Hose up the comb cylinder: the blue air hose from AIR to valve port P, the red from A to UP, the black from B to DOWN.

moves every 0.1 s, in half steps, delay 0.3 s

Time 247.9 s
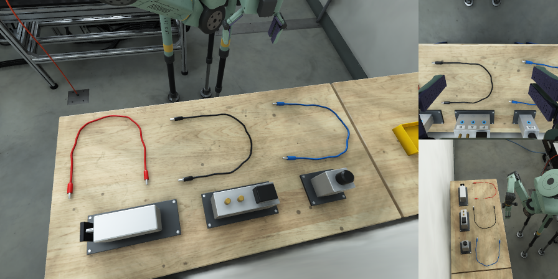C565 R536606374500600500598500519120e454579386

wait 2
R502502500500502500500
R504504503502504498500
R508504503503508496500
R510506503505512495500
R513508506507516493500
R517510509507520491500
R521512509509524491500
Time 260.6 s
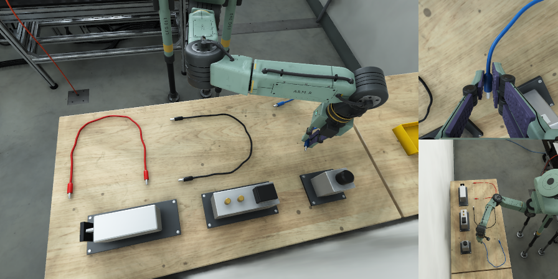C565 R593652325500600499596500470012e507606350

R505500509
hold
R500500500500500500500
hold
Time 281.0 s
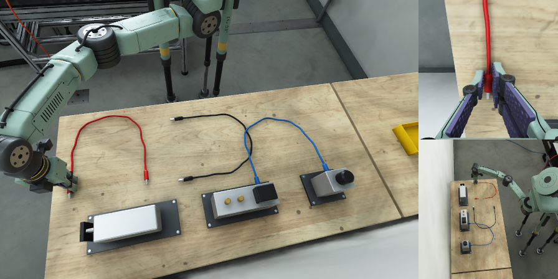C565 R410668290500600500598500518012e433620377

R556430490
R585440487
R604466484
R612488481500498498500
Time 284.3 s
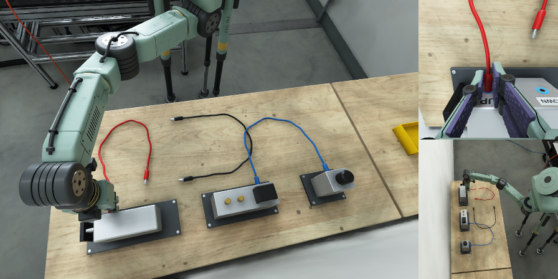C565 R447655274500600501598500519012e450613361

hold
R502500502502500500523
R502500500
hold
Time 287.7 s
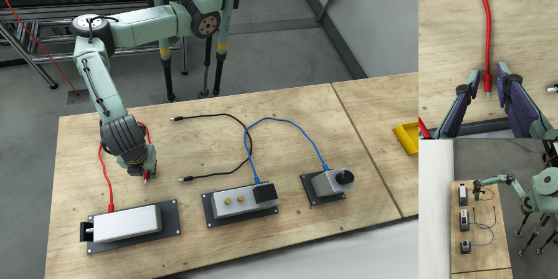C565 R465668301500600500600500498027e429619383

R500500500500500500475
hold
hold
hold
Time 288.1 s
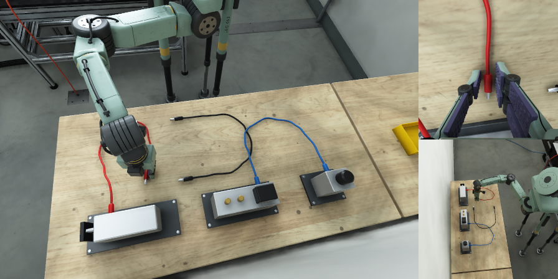C565 R465668301500600500600500498019e429619383

hold
hold
hold
hold
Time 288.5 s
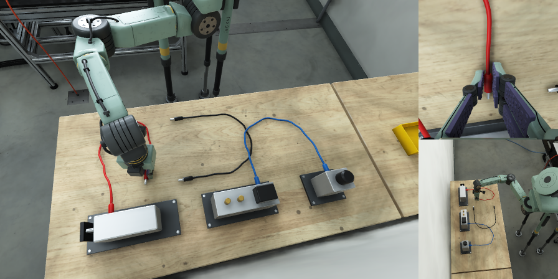C565 R465668301500600500600500498012e429619383

R506482501
R514462504
R531430509500496500500
R552410514500492500500e518450491
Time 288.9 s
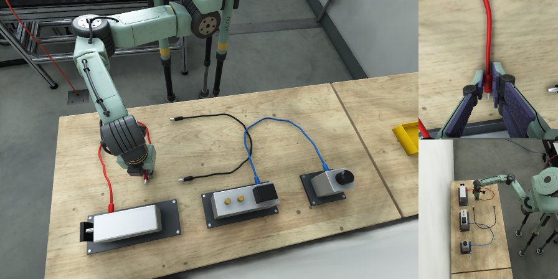C565 R465668301500600500600500498012e429619383

R583416523500490500500e525450482
R609442531502488500500e528462476
R622474533502488500500e531478468
R628492536502488500500e534486463
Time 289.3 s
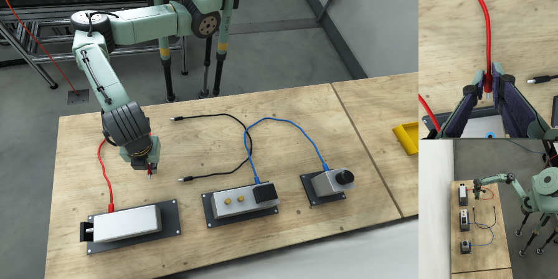C565 R471656303500600500600500500012e431613382

R632502537500488498500e539490457
R634504539500488498500e544494454
R628510536500488498500e550494453
R616516532500490498500e552496453
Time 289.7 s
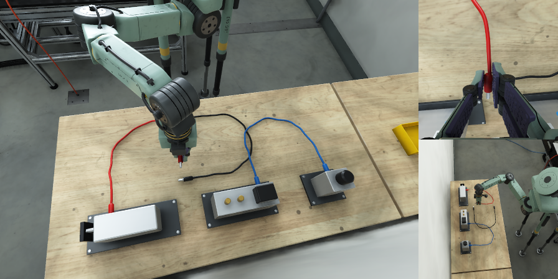C565 R495648309499600500600501509012e437606376

R589516526500492498500
R554512516
R525506508
hold
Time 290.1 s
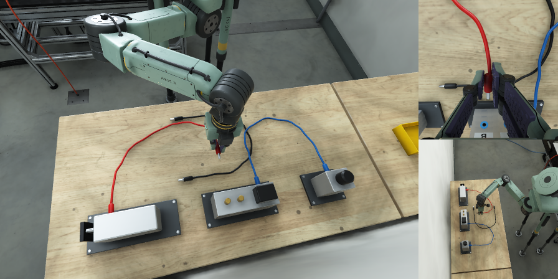C565 R521650317499600500599501517012e447605366

hold
hold
R504506476
R510510451
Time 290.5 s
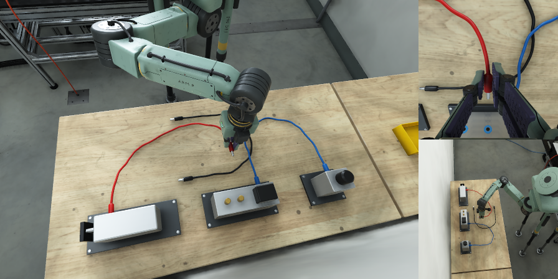C565 R528651319500600500598500519012e451605363

R516516422e546506467
R517518403e554510462
R516512409e554510464
R512506433e542506474
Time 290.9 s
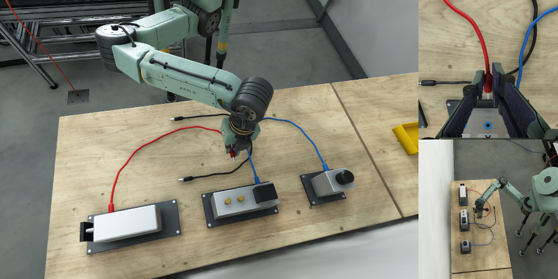C565 R530653313500600500598500519012e453606361

R509502457498500502500
R506500475
R503500482
R502500484
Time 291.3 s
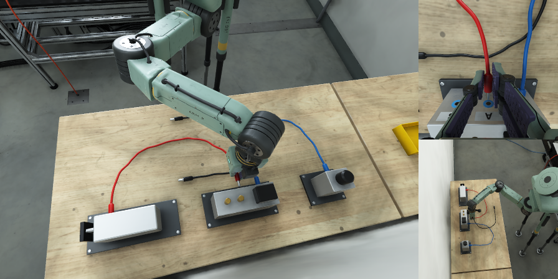C565 R533655296500600501598500519012e464608354

R500500488
hold
hold
hold
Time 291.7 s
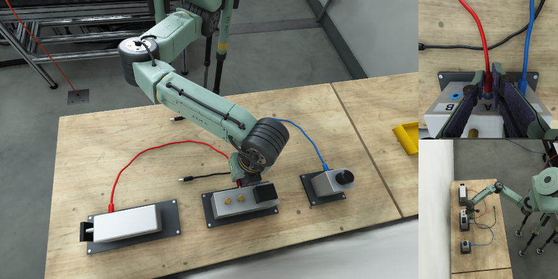C565 R533655293499600501598500519012e467608352

R502500490
R503500482
R503500480
R504500476
hold
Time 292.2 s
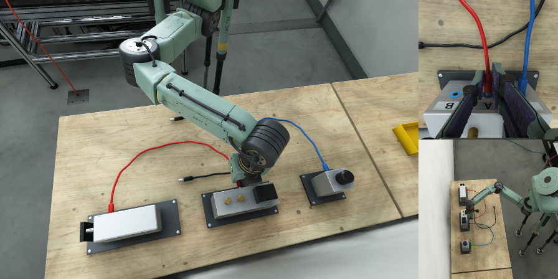C565 R534655292500600500598500519012e468609352

hold
hold
R501500496
R497500504
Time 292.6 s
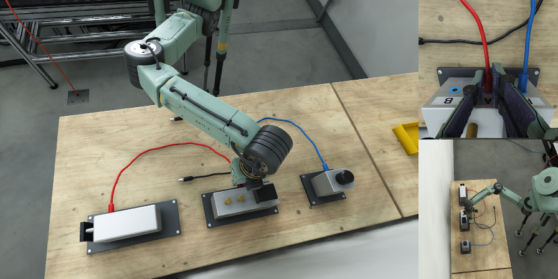C565 R534655291499600502598501519012e470609351

R497500506
hold
hold
R500500502502500500523
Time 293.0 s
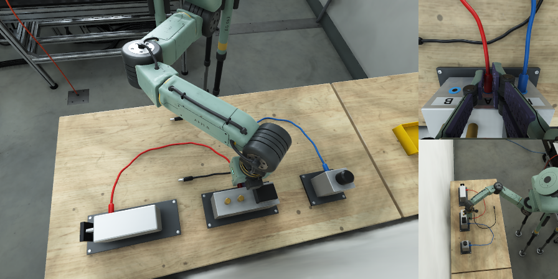C565 R534655291500600500598500519012e469609351

R500500500
hold
R500500498
hold
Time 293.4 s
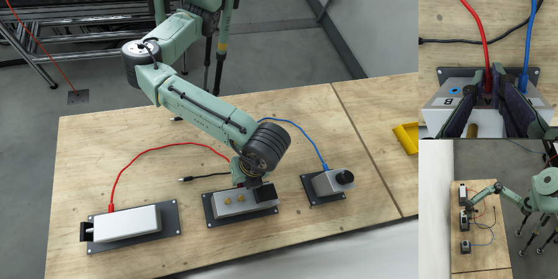C565 R534655291500600500598500519014e469609351

hold
hold
hold
R499492506e495488505
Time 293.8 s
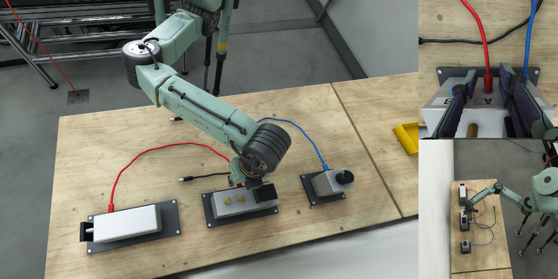C565 R534655291500600500598500519035e469609351

R496480512500502500500
R493464519500510500500
R486454526500524500500
R470452526500554500500
R450460521500582500500e463466533
R438482511500596500500e458470536
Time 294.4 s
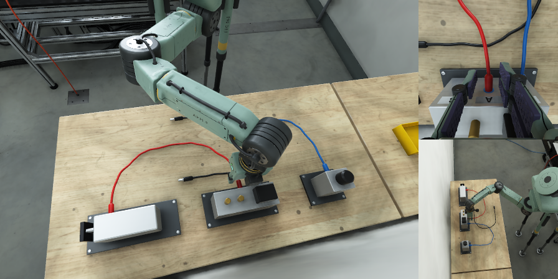C565 R533651293500600500599500516035e468606352

R431502502500598500500e456480536
R428516497500602500500e457490532
R426522497500604500500e459492532
R435526500500598498500e463494531
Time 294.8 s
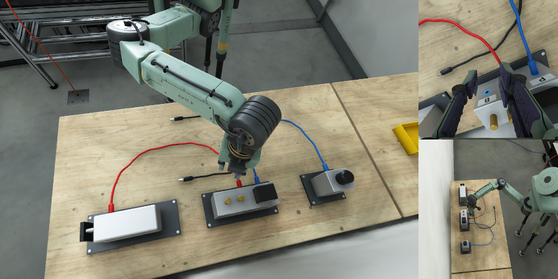C565 R524643297500600500594500466035e461600359

R441528503500592498500e467494529
R455522503500566500500
R473514504502536500500
R488508500500514500500
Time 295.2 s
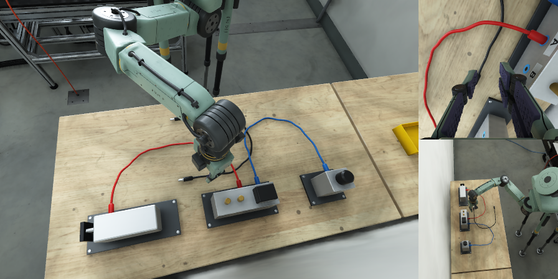C565 R510648297500600500549500413035e452598365

hold
hold
hold
R496514499502500500492
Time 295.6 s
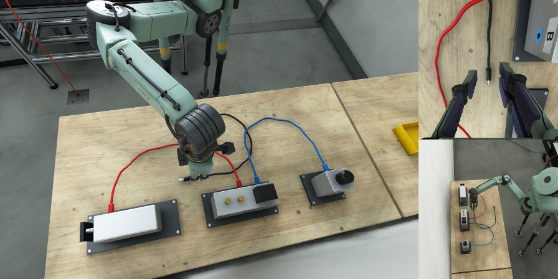C565 R503651297500600500518500402035e448598369

R488532498
R483560495500500500500
R483574495e484530500
R490568498
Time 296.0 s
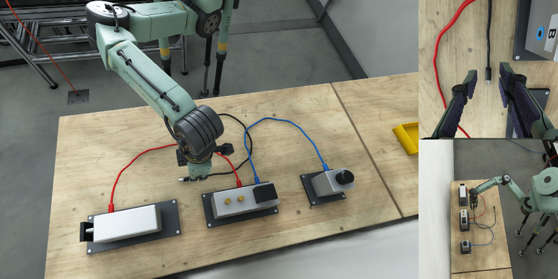C565 R503653297500600500518500402034e448598369

R496550499
R498524500
R500508500
hold
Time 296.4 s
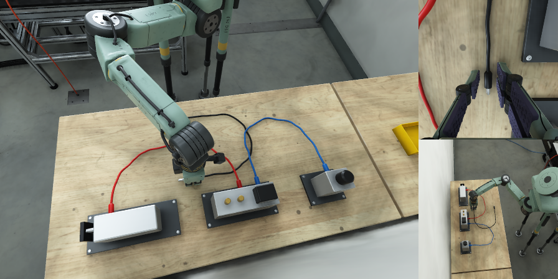C565 R500666296500600500518500402027e445604368

R500500500500500500473
hold
hold
hold
hold
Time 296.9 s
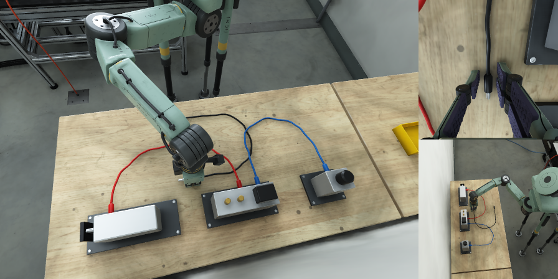C565 R500668296500600500518500402026e445606368

hold
hold
hold
hold
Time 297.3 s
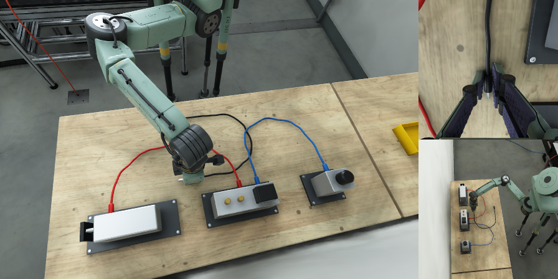C565 R499668296500600500518500402012e445606368

hold
R504492501500496500500
R508484501500488500500
R514470502500460500500
R520462503500430500500e511492494
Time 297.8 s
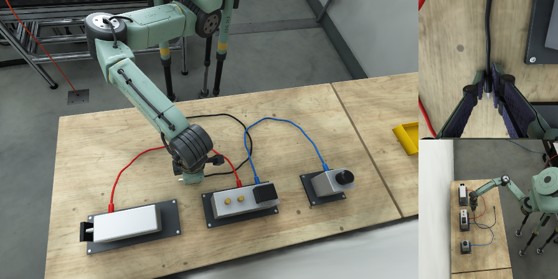C565 R499668296500600500518500402012e445606368

R526456504500408500500e516492488
R534456503500398500500e519496485
R540462504500392500500e521502481
R546472505500390502500e523504479
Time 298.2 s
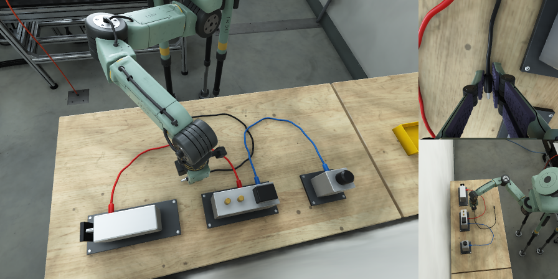C565 R502663297500600500543500410012e446605368

R548484505500392500500e524510477
R550492506500398500500e524512477
R538498506500426500500e519510483
R526498504500456500500
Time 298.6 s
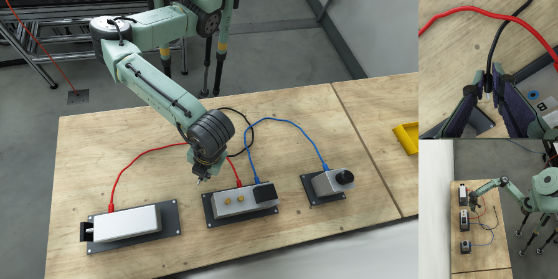C565 R510655298500600500593500463012e450605364

R510500502500482500500
hold
hold
hold
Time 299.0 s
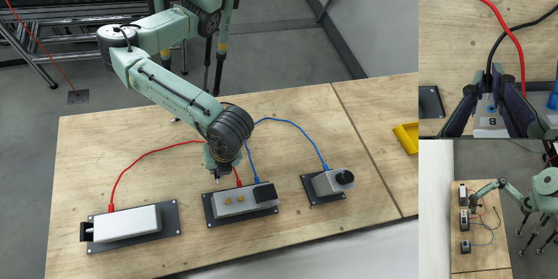C565 R518654299500600500599500516012e454607361

R498498516
R495498536
R488492563
R484488576e455490540
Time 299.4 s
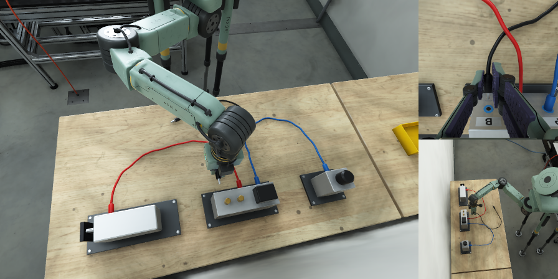C565 R518654299500600500598500519012e454607360

R485486569e464484537
R490488549
R496492526
hold
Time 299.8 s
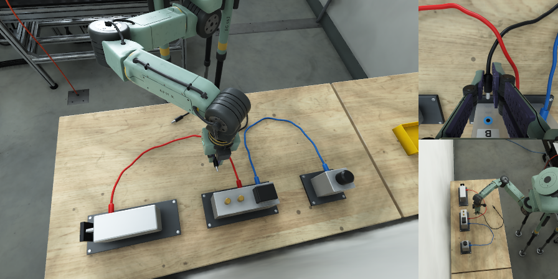C565 R516653310500600499598500518012e447606366

hold
hold
R503506478
R509512453500498500500
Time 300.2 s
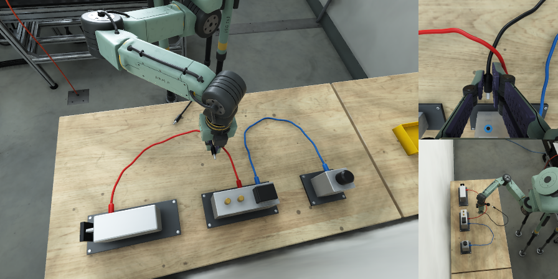C565 R515651316500600500598500518012e444605370

R516516424
R518516408e554510454
R515512413e553506458
R513508431e543502468
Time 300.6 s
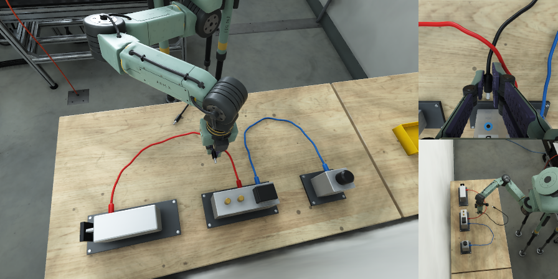C565 R516652312500600500598500519012e446606367

R508502459
R504500474
R503500482
R502500484
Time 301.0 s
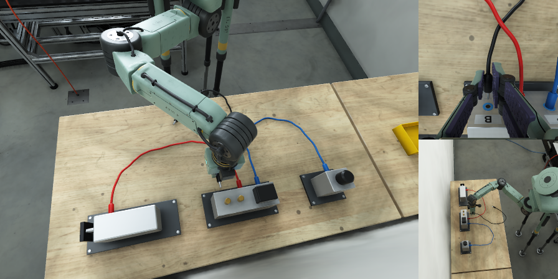C565 R519655295500600501598500519012e457608358

R502500488
hold
hold
hold
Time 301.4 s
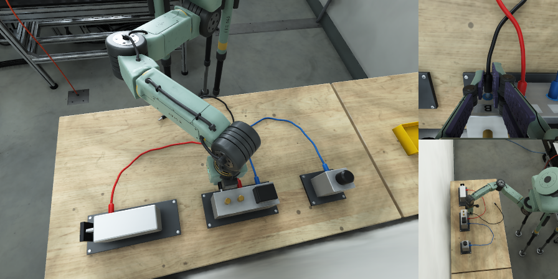C565 R520655291500600500598500519012e460608356

R501500492
R502500484
R503500480
R503500478
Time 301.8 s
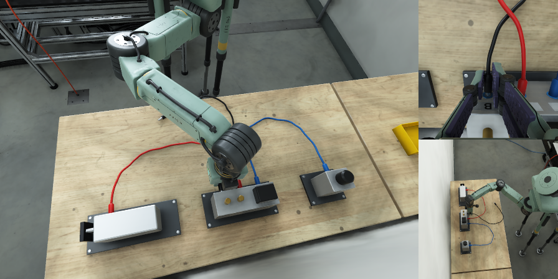C565 R520655290500600500598500519012e460608356

R503500478
hold
hold
R500500498
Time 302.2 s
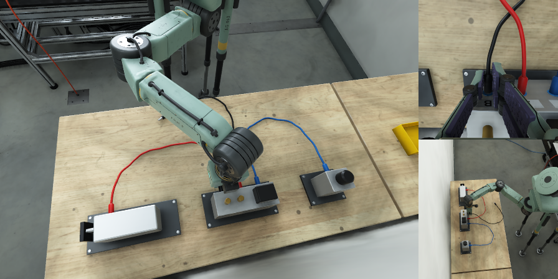C565 R520655288499600502598500520012e462609355

R499500506
R499500508
hold
hold
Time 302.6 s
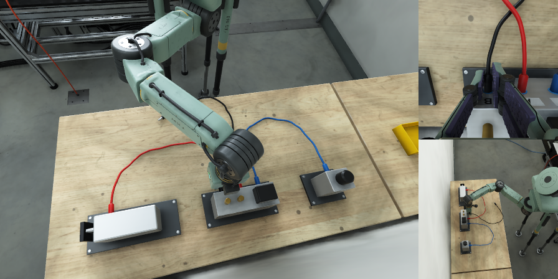C565 R520655288499600501598500519012e462609355

R500500502502500500523
R500500500
hold
hold
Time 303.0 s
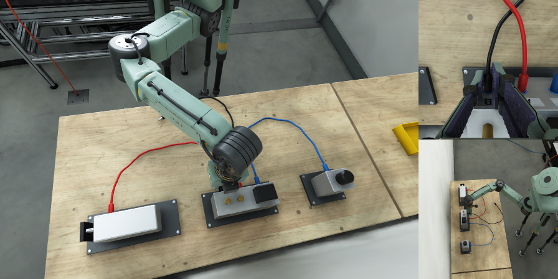C565 R520655288500600499598500519012e461609355

hold
hold
hold
hold
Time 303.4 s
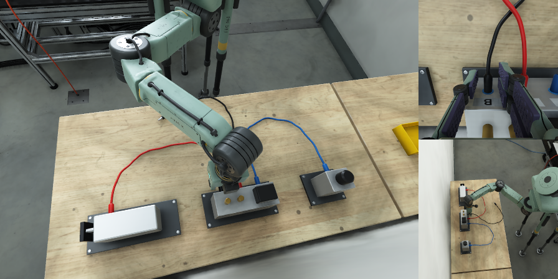C565 R520655288500600500598500519035e461609355

R499484508
R495468519e490478513
R483448544500502500500e471466528
R471440568500508500500e453464543
R454452590500524500500e430470562
R439476604502540500500e417476578
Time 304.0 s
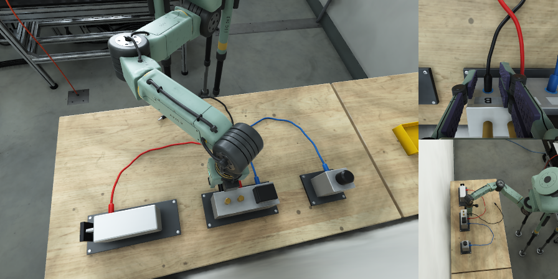C565 R520652290500600500598500519035e461607356

R433496609502552498500e411486590
R428504612502558498500e414486600
R428504610502560500500e423488606
R426506612504560501500e430488615
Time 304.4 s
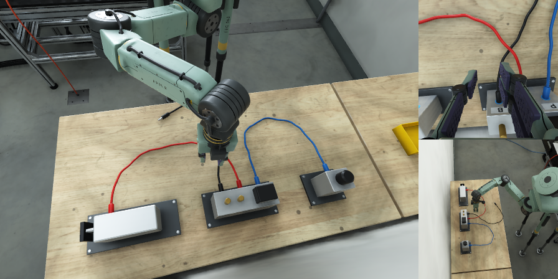C565 R512643307500600499600500504035e448600368

R428510612504560499500e437492622
R431514609502560498500e446496625
R436524603502556500500e457504623
R441532596502552500500e466510618
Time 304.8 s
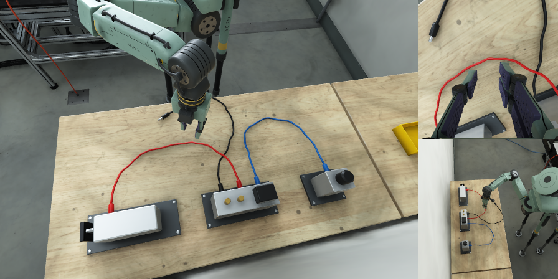C565 R497644330500600499593500463035e431598390

R457530570502536500500e478510590
R473522544502518498500
R489512521
R495504507502502500500
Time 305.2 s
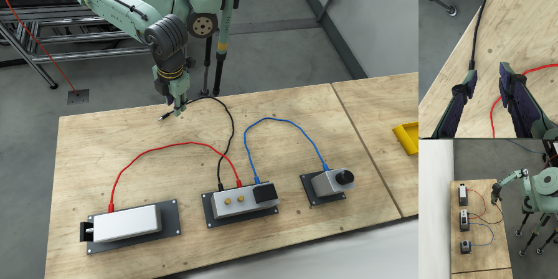C565 R484648351500600499572499431035e421598416

hold
R500502500
R500504500502500500492
R497514495500502500500
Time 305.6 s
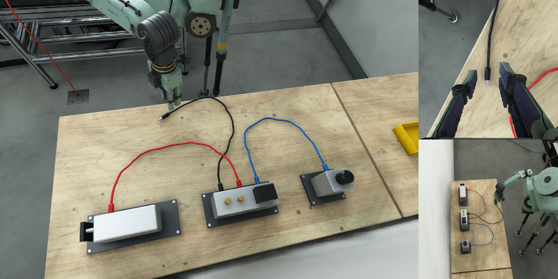C565 R480651357500600499566499425035e420600423

R491530491500504500500
R488556488500504500500
R486576488
R491568493500502500500
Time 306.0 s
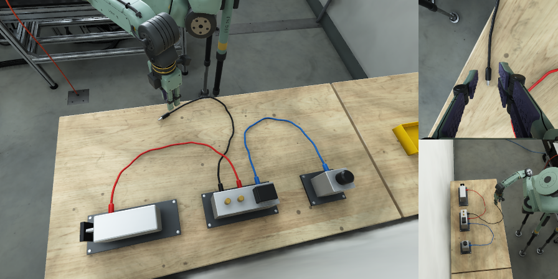C565 R480652356500600500565500424029e420600423

R496546497e494516501
R500522500
hold
hold
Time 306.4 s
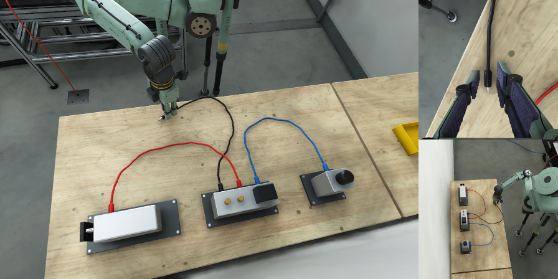C565 R477665354500600501564501423027e418607422

R500500500500500500473
hold
hold
hold
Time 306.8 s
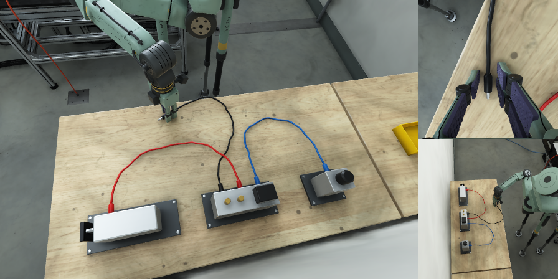C565 R477668354500600500564500423027e418607422

hold
hold
hold
hold
